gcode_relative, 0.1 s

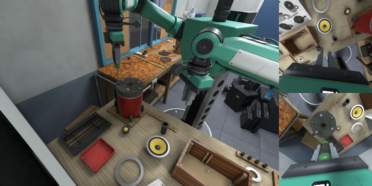R 666 -12 370, 0 0 -100, 11 99 0, 29. L 502 284 297, 0 0 -100, -22 -98 0, 15. Base. Camera 837 516 602, -39 -69 -61, -88 46 4

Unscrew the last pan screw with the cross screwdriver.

T1 G91 G1 X0.3 Y0.4 Z0.2 A0.0 B0.1 C-11.2 S0.0
